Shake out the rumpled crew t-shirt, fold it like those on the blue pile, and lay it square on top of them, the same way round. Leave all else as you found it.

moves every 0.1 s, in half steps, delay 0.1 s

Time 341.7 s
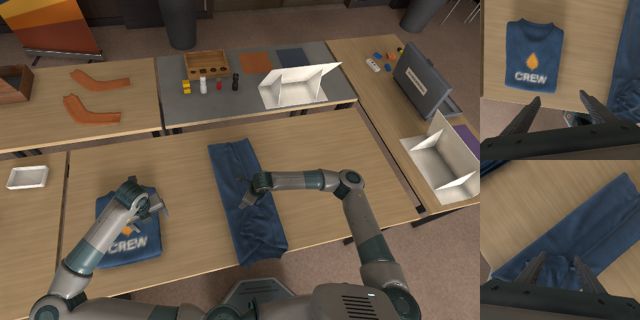C560 R527784359484598510550500586070e623722353 L436745319500600501585500552100e398702248

R533498519500510500500 B497494518
R535498521500510500500 B497494518
R533498519500510500500 B497495517
R531498518500510500500 B497495516
R530498517500508500500e521508499 B497495515
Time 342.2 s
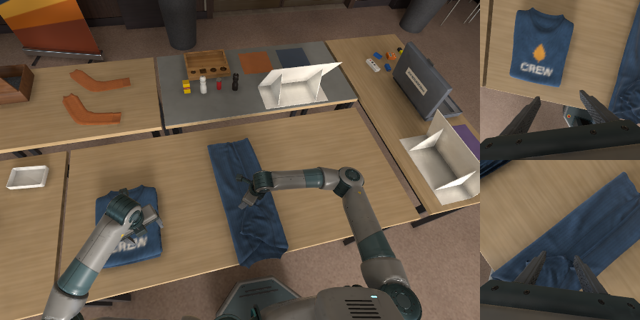C560 R527784359484598510551500586070e623722356 L433745308500600501581500558100e400702235

R527498516500508500500 B497495515
R527498513500508500500 B497496514
R525498513500508500500 B498496512
R522498512500506500500 B498496511
R519498511500506500500 B498497511
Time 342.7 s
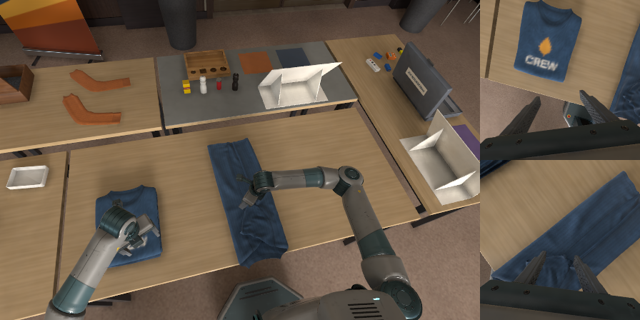C560 R528784359484598510551500586070e624723358 L431745300500600501578500562100e403702225

R521498510 B498497509
R517498508500504500500 B499497508
R517498508501504502500 B499498507
R513498506501504502500 B499499506
R509498504 B499499505
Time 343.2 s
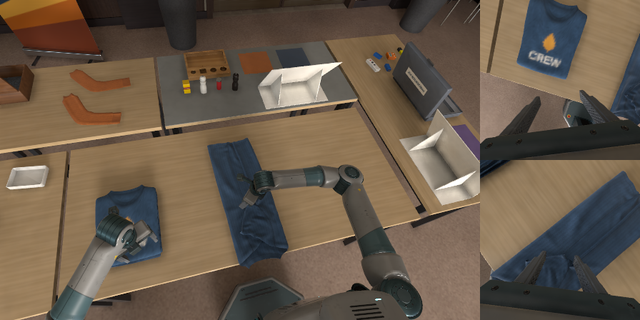C560 R528784360483598510551500586070e624723359 L430745295500600501576500565100e405702218

R508498502500502500500 B499498504
R508498502
R508498502500502500500 B500500501
hold
hold
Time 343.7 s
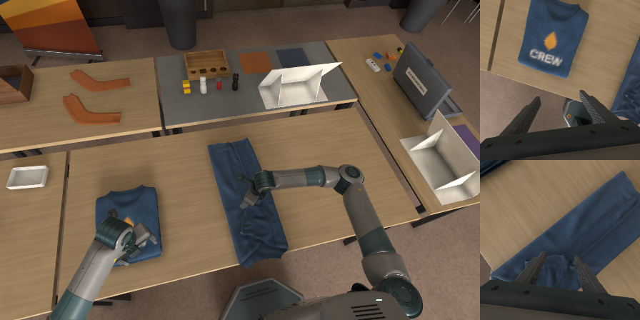C560 R528784360483598510551500586070e624723360 L430744293499600501576500565100e405702216

hold
hold
hold
R511500491500504500503 L522506500500502500503
R520502483499508498495 L542518506500506500492
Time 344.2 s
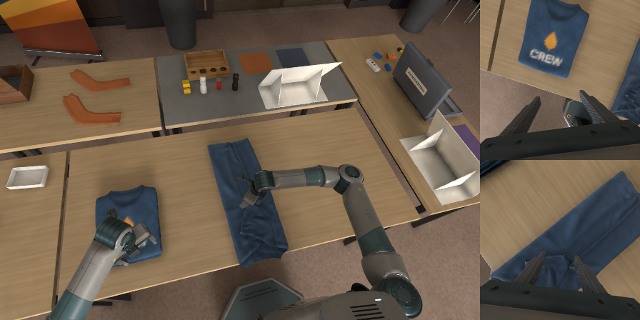C560 R528784360483598510552500586070e624723360 L430745293500600501576500565100e405702216

R532504472496516498500 L573534510500510500500
R543504463495522496496 L596544517500512500483
R550506456495524496500 L614552519500514500500
R555508453495526496500 L622556520500514500477
R557510452493526497500 L624556520500516500500
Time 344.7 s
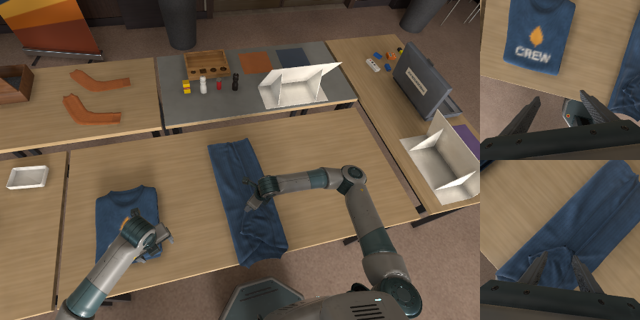C560 R535785354486599510562501579062e628724360 L445752296499600501580500560085e405704223

R558512449492526495494 L626554519499516498494e510526601
R558510449492526495500 L626554519501516497500
R555510448494526494500 L627556516501516497494
R554510447494526494500 L627560516501516497500
R554510447494528494494 L628562518500516500494
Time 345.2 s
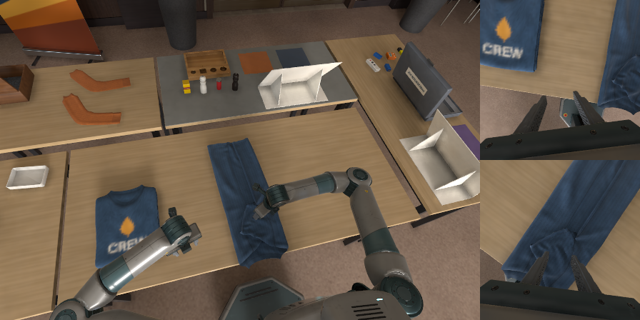C560 R546787344491599508575502566056e634727359 L470764301499600500586500551068e407710243

R555508448494528494500 L627560521500516500500
R556508450494528494497 L627558521500516500494e556552633
R556508450492526495500 L626558522501514497500
R556510450492526495500 L624558523501514497494
R556508450494526494500 L623556521501516497500
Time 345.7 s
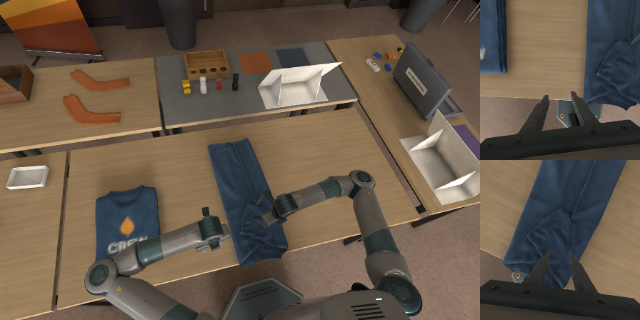C560 R556789335495600505586501551047e639730358 L494776305500600500591500542049e417720269

R554508451495526496494 L623556519500516500494
R556510450495526496500 L625556517500516500500
R554512451495526496500 L622556517502516499497
R549510457495522496500 L607550515502514499500
R538506466495518496500 L583540511502510499500
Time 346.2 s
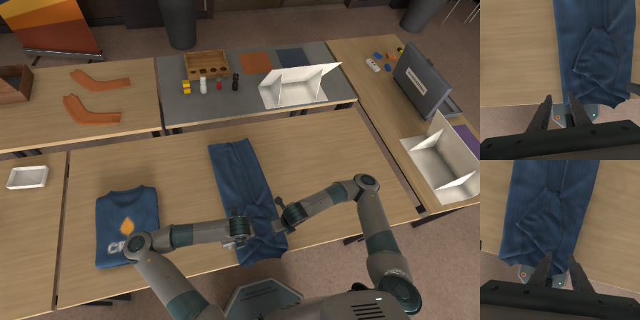C560 R567791325498600502594501535041e645734356 L518788310500600500595500532041e435732292

R524502478 L554524506
R510500486496506498503
hold
hold
R501498497500500500496
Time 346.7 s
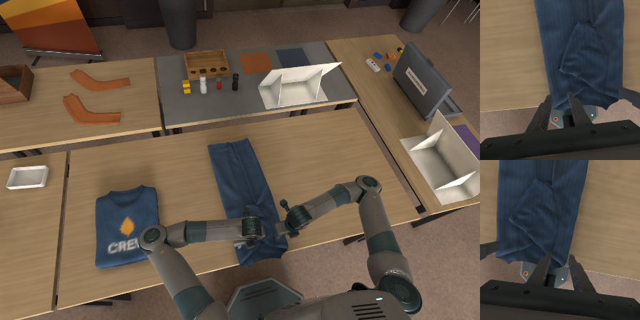C560 R571792322500600500596500529044e648736355 L527792311500600500596500529041e445738299

hold
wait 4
R499498498 L498500497
L496500498
hold
hold
